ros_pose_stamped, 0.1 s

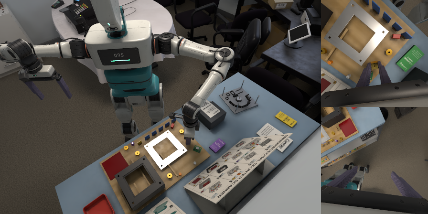R 330 -304 306, 0 0 -100, -1 -100 0, 128. L 449 331 42, 0 0 -100, -99 13 0, 26. Base. Camera 929 248 930, -62 -6 -78, 0 100 -7
right_pose: {position: {x: 0.3299, y: -0.3045, z: 0.3060}, orientation: {x: 1.000, y: -0.004, z: 0.001, w: 0.002}}
right_gripper: {position: 0.1280}
left_pose: {position: {x: 0.4488, y: 0.3308, z: 0.0418}, orientation: {x: 0.659, y: -0.752, z: 0.001, w: 0.002}}
left_gripper: {position: 0.0258}
base: {forward: 0.0000, left: 0.0000, turn_left: 0.000}

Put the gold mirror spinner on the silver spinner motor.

right_pose: {position: {x: 0.3297, y: -0.3045, z: 0.3061}, orientation: {x: 1.000, y: -0.004, z: 0.001, w: 0.002}}
left_pose: {position: {x: 0.4367, y: 0.3466, z: 0.0852}, orientation: {x: 0.607, y: -0.794, z: 0.001, w: 0.002}}
left_gripper: {position: 0.0143}
base: {forward: -0.0002, left: 0.0000, turn_left: 0.000}
